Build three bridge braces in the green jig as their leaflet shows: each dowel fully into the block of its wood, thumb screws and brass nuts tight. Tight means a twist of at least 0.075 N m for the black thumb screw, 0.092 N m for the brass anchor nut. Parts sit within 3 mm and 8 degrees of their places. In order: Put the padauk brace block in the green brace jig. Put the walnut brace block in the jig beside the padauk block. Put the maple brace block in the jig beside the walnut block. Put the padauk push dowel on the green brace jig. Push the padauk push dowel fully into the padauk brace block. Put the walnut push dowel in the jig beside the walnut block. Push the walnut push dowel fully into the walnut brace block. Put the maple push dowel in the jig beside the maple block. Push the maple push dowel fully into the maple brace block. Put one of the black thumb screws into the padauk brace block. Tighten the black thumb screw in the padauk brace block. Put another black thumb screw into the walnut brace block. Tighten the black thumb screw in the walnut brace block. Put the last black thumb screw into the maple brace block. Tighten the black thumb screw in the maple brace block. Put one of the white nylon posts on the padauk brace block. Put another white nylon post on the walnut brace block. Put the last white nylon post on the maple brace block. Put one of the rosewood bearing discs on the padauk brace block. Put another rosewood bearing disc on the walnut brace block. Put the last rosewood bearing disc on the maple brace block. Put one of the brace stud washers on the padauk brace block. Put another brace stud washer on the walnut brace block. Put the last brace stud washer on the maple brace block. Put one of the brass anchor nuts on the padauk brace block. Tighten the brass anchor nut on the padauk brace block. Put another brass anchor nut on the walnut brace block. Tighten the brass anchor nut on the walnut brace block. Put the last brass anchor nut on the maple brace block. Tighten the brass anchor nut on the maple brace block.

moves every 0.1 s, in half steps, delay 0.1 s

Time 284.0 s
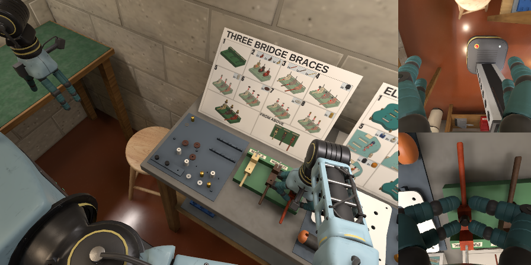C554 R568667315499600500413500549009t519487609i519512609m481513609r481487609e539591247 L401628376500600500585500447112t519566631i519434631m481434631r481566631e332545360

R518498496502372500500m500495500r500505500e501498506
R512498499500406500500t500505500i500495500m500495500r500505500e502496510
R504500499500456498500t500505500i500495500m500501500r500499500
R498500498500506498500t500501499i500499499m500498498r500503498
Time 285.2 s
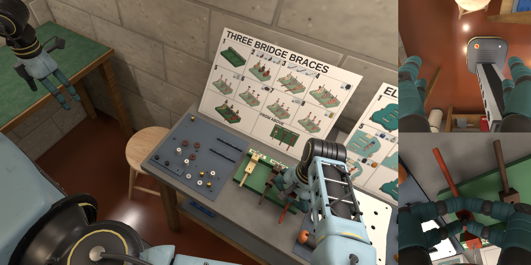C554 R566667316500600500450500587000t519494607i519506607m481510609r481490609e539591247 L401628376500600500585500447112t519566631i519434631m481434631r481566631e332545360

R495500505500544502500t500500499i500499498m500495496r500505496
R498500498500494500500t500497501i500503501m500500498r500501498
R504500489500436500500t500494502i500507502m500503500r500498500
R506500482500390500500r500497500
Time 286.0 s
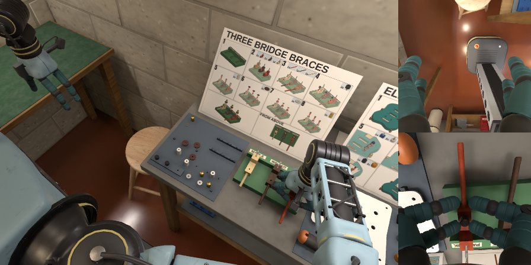C554 R568667314500600500413500549009t519487609i519512609m481513609r481487609e539591247 L401628376500600500585500447112t519566631i519434631m481434631r481566631e332545360

R518498496500372500500i500495500e502494508
R514498499502406500500t500505500m500495500r500505500
R504498499500456500500t500505500i500495500m500500499r500501500
R498500498500506498500t500500499i500499499m500498498r500502498
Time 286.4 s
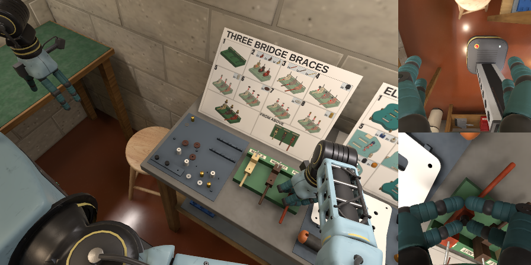C554 R571667314499600500401499484000t519493609i519508609m481510610r481490610e539591248 L401628376500600500585500447112t519566631i519434631m481434631r481566631e332545360

R487500499500564498500t500501499i500498498m500496497r500504497
R480500500500608500500t500501498i500498497m500495497r500505497
R476500503500638500500r500505497
R477500507500650500500i500497498m500494496r500506496
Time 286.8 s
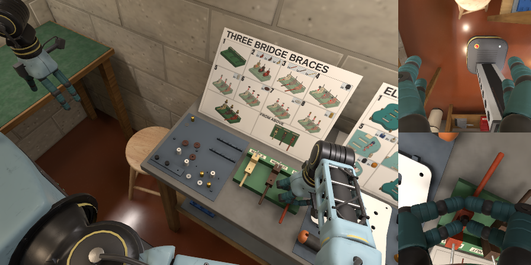C554 R569667314500600500402500519000t519493608i519507608m481510609r481490609e539591247 L401628376500600500585500447112t519566631i519434631m481434631r481566631e332545360

R478500513500654500500t500502499i500497498
R481500516500652500500t500502498i500496497m500493495r500507495e503498514
R487500515500628500500i500496497m500492495
R490500512500596500500t500502498
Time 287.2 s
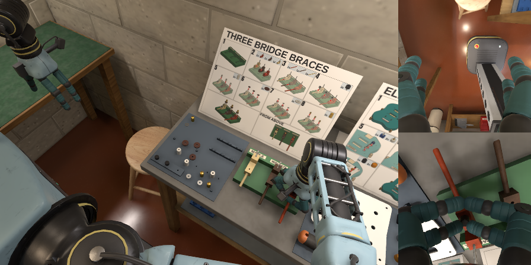C554 R566667316500600500450500587000t519494608i519506607m481510609r481490609e539591247 L401628376500600500585500447112t519566631i519434631m481434631r481566631e332545360

R495500507500558502500
R497500503
hold
hold
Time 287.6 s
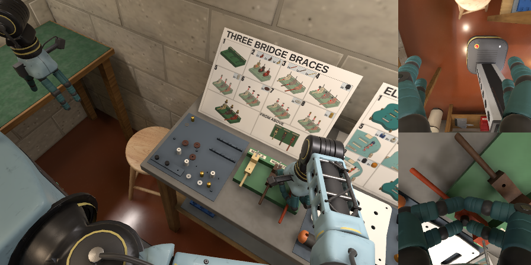C554 R565667318499600500482500598000t519494607i519506607m481510609r481490609e539591249 L401628376500600500585500447112t519566631i519434631m481434631r481566631e332545360

hold
hold
R499500496500484500500t500501499i500497498m500493495
R501500494500464500500t500498500i500501500m500497497r500503497
R503500487500424500500t500495501i500505501m500501499r500499499
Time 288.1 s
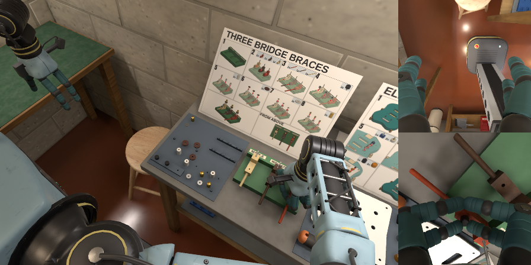C554 R565667318499600500481500598000t519494607i519506607m481510609r481490609e539591249 L401628376500600500585500447112t519566631i519434631m481434631r481566631e332545360

R506500482500388500500t500494502i500507502m500503500r500497500
R512498481502362500500
R517498482502350500500
R520498488500344500500e500496500
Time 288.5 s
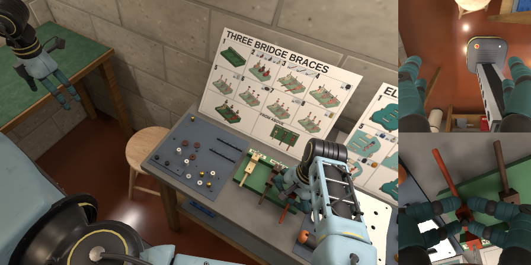C554 R566667316499600500433500575007t519488609i519511608m481512609r481488609e539591247 L401628376500600500585500447112t519566631i519434631m481434631r481566631e332545360

R521498491500348498500t500505500i500495500m500495500r500505500e501496506
R518498496500372498500i500495500m500495500e502496508
R514498499500406498500t500505500i500495500m500495500r500505500
R504500499500456500500t500505500i500495500m500501500r500499500
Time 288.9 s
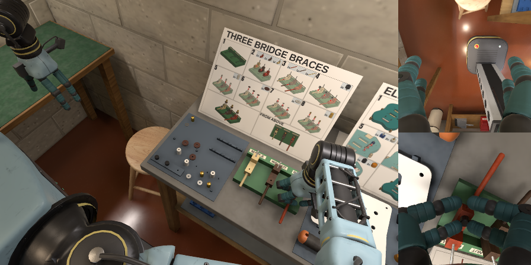C554 R570667314500600500400500500003t519491609i519509609m481510609r481490609e539591247 L401628376500600500585500447112t519566631i519434631m481434631r481566631e332545360

R498500498500506500500t500501499i500499499m500498498r500502498
R487500499500564500500t500501498i500498498m500496497r500504497
R482500500500610500500i500498497m500495497r500505497
R477500505500638500500
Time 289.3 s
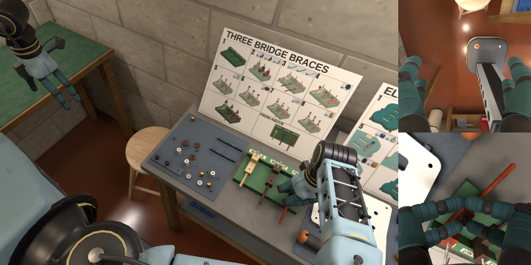C554 R570667314500600500400500493000t519493609i519507609m481510609r481490609e539591247 L401628376500600500585500447112t519566631i519434631m481434631r481566631e332545360

R475500509500650500500t500502499i500497498m500494497r500506497
R478500513500654500500t500502498i500497498m500494496r500506496e501498506
R481500516500650500500m500493495r500507495e503498512
R487500515500628500500t500503498i500496497r500508495
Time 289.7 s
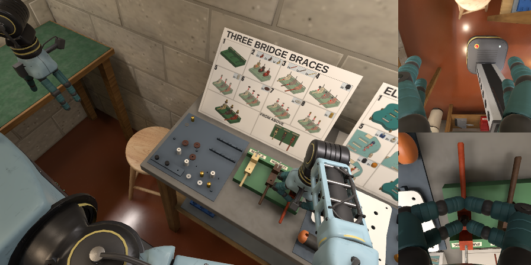C554 R567667315500600500426500567000t519494608i519506607m481510609r481490609e539591247 L401628376500600500585500447112t519566631i519434631m481434631r481566631e332545360

R490500512500594500500
R495500505500544500500t500500499i500499498m500495496r500505496
R499500496500494502500t500496501i500503501m500499499r500501499
R504500489500436502500t500494502i500506502m500502500r500498500
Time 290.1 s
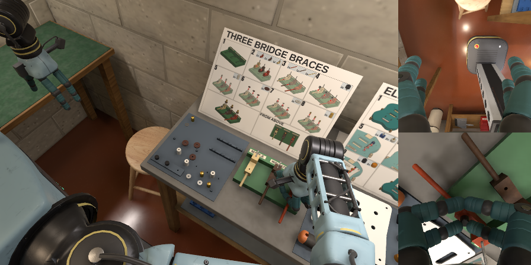C554 R565667318500600500475500597000t519494608i519506607m481510609r481490609e539591248 L401628376500600500585500447112t519566631i519434631m481434631r481566631e332545360

R506500482500392500500i500506502m500503500r500497500
R512500481500362500500m500503500
R517498484500350500500
R520498488500346500500t500499500e500496500
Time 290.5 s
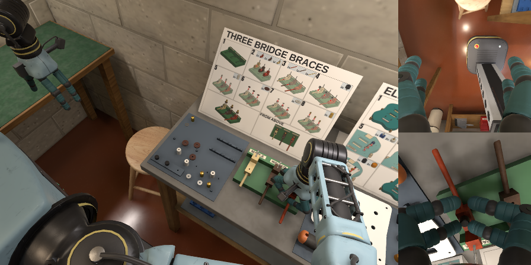C554 R566667315500600500433500574007t519488609i519512609m481512609r481488609e539591247 L401628376500600500585500447112t519566631i519434631m481434631r481566631e331545360

R521498491500348500500t500505500i500495500m500495500r500505500e501494506
R518498496500372500500i500495500m500495500
R512498499500406498500t500505500i500495500m500495500r500505500
R504498499500458498500t500505500i500495500m500501500r500499500
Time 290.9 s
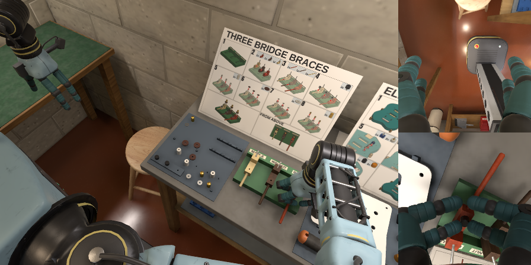C554 R570667314499600500400499500002t519491610i519509609m481510609r481490609e539591247 L401628376500600500585500447112t519566631i519434631m481434631r481566631e332545360

R498500498500506500500t500501499i500499499m500498498r500502498
R487500499500562500500t500502498i500498498m500496497r500505497
R482500500500608500500t500501497i500497497m500495497r500505497
R476500503500638500500
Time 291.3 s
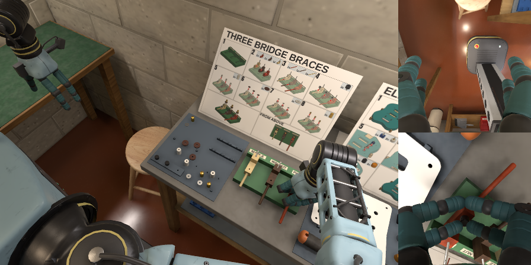C554 R570667314500600499400500493000t519494609i519507609m481510609r481490609e539591247 L401628376500600500585500447112t519566631i519434631m481434631r481566631e332545360

R475500509500650500500r500505497
R478500513500654500500t500502498i500497497m500494496r500506496e501498506
R481500516500652500500i500496497r500507495e503498512
R487500515500628500500t500503498m500493495
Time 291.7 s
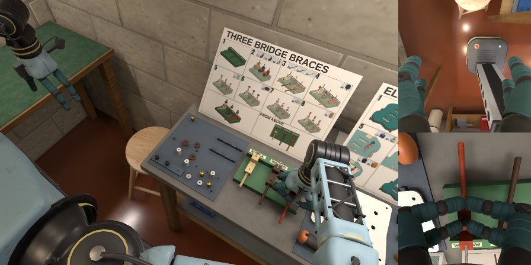C554 R567667315500600500426500567000t519494608i519506608m481510609r481490609e539591247 L401628376500600500585500447112t519566631i519434631m481434631r481566631e332545360

R490500512500596500500i500496497r500508495
R495500507500558500500
hold
hold
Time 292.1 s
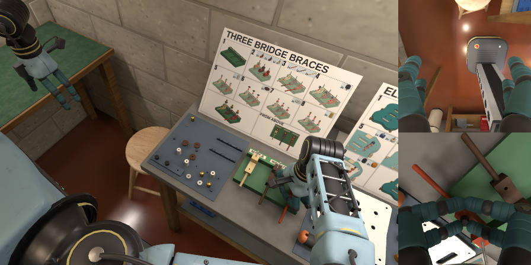C554 R565667318500600500477500597000t519494607i519506607m481510609r481490609e539591249 L401628376500600500585500447112t519566631i519434631m481434631r481566631e332545360

hold
hold
hold
R499500496500486500500t500502499i500497498r500507496
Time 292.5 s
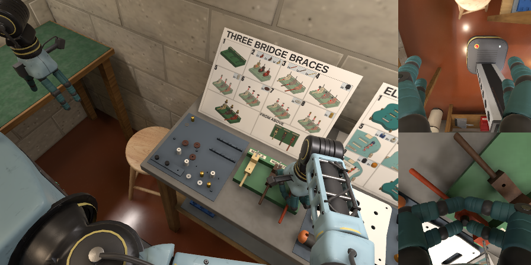C554 R565667318500600500482500598000t519494607i519506607m481510609r481490609e539591249 L401628376500600500585500447112t519566631i519434631m481434631r481566631e332545360

R499500494500466500500t500498500i500501499m500497497r500503497
R503500487500426500500t500495501i500505501m500501499r500499499
R506500482500388500500t500494501i500506502m500503500r500497500
R512498481500362500500
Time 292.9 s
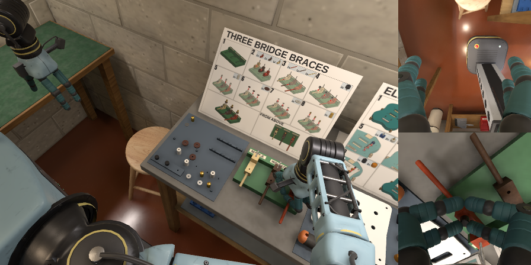C554 R566667317500600500458500591001t519491608i519509608m481510608r481490609e539591248 L401628376500600500585500447112t519566631i519434631m481434631r481566631e332545360

R515498484500350500500
R520498488500346500500e500498500
R521498491500348500500t500505500i500495500m500495500r500505500e501494504
R520498496500372500500m500495500
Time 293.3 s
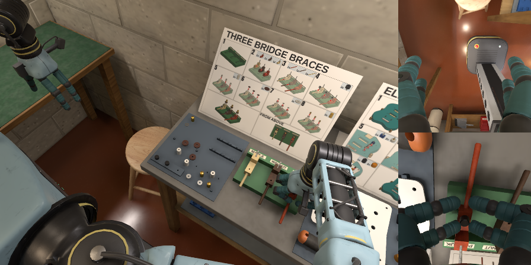C554 R568667314500600500404500529008t519488609i519512609m481513609r481487609e539591247 L401628376500600500585500447112t519566631i519434631m481434631r481566631e332545360

R514498499500406500500t500505500i500495500m500495500r500505500
R504498499500456498500t500505500i500495500m500501500r500499500
R498500498500506498500t500500499i500499499m500497498r500503498
R487500499500562498500t500501498i500497497m500495496r500505496
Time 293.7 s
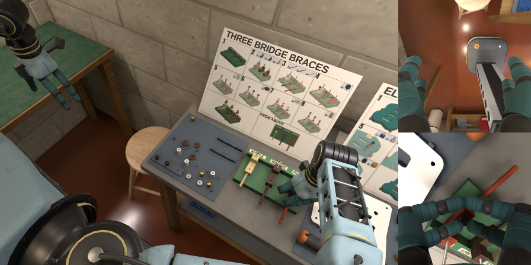C554 R571667314500600500402500482000t519494609i519507610m481510610r481490610e539591248 L401628376500600500585500447112t519566631i519434631m481434631r481566631e332545360

R482500500500608500500t500500498r500505497
R477500505500638500500
R475500509500650500500t500501499i500497498r500506497
R478500513500656500500t500502499i500497498m500494496r500506496e502498508
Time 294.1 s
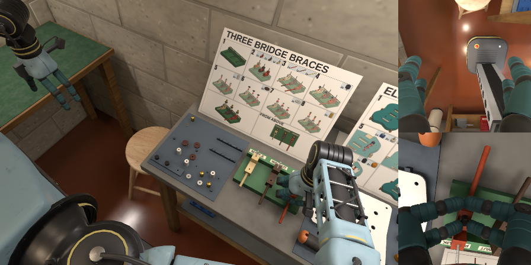C554 R568667314500600500408500539000t519493608i519506608m481510609r481490609e539591247 L401628376500600500585500447112t519566631i519434631m481434631r481566631e332545360

R481500516500652500500t500502498i500496497r500507495e503496514
R487500515500628502500m500493495
R490500512500594502500
R495500505500542500500t500500499i500499498m500495496r500505496
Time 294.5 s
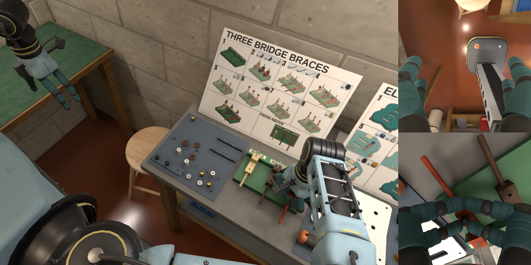C554 R565667317500600500464500593000t519493607i519506608m481510609r481490609e539591248 L401628376500600500585500447112t519566631i519434631m481434631r481566631e332545360

R497500497500494500500t500497501i500503500m500499498r500501498
R504500489500436500500t500494502i500507502m500502500r500498500
R508500482500392500500m500503500r500497500
R512498481500362500500
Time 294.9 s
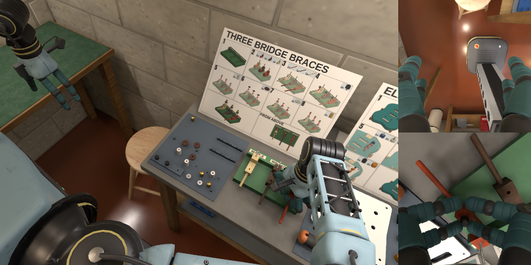C554 R566667317500600500458500591004t519489608i519510608m481511609r481489609e539591248 L401628376500600500585500447112t519566631i519434631m481434631r481566631e332545360

R517498484500350500500
R520498488500346500500
R521500491500348500500t500505500i500495500m500495500r500505500e501496504
R518498496500372500500
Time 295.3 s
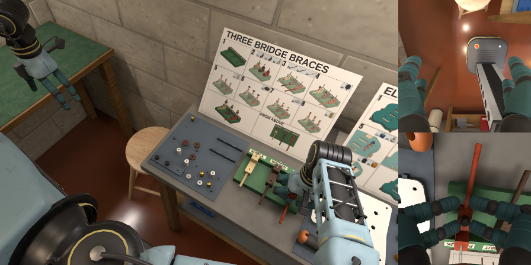C554 R569668314500600500404500529009t519487609i519512609m481513609r481487609e539591247 L401628376500600500585500447112t519566631i519434631m481434631r481566631e332545360

R512498499500406500500t500505500i500495500m500495500r500505500
R504498499500456500500t500505500i500495500m500501500r500499500
R498500498500506500500t500500499i500499499m500498498r500503498
R487500499500564498500t500501498i500497497m500496496r500505496
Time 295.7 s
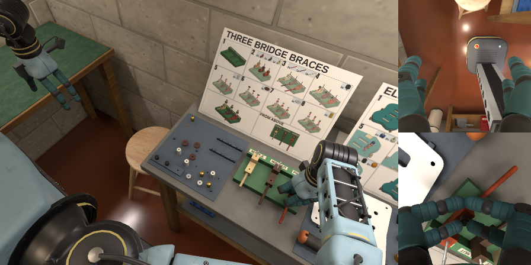C554 R571667314499600499402499482000t519494609i519507610m481510609r481490610e539591248 L401628376500600500585500447112t519566631i519434631m481434631r481566631e332545360

R480500500500610498500r500505497
R476500503500638500500
R475500507500650500500i500498498m500495497r500505497
R478500513500654500500i500497498m500494497e502498508
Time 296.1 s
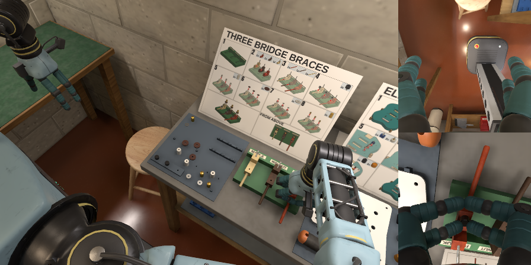C554 R568667314500600500408500540000t519493608i519506608m481510609r481490609e539591247 L401628376500600500585500447112t519566631i519434631m481434631r481566631e332545360

R481498516500650500500t500502498i500497497m500494496r500506496
R487498515500628500500i500496497m500493496r500507495
R490500512500596500500m500493495
R495500507500558500500t500502499
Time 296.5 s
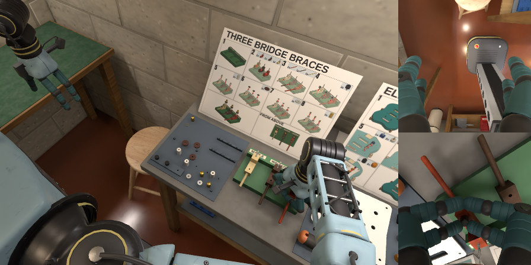C554 R565667317500600500464500593000t519494607i519506607m481510609r481490609e539591248 L401628376500600500585500447112t519566631i519434631m481434631r481566631e332544360

hold
hold
hold
hold
